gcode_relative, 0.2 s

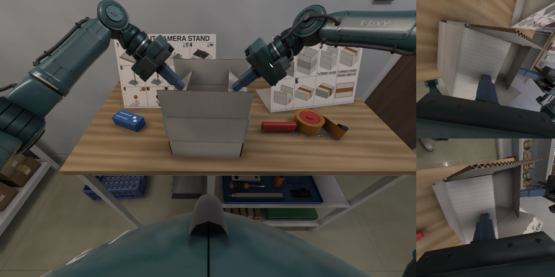R 555 -83 1084, 9 66 -74, -1 75 67, 0. L 557 83 1085, -9 -66 -75, 0 -75 66, 0. Base. Head 0 48. Camera 107 0 1355, 67 0 -74, 0 -100 0

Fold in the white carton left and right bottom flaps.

T1 G91 G1 X0.0 Y3.8 Z-6.3 A-2.8 B-1.0 C-0.5 S0.1
T2 G91 G1 X-0.1 Y-4.3 Z-6.1 A2.8 B0.9 C-0.4 S1.3
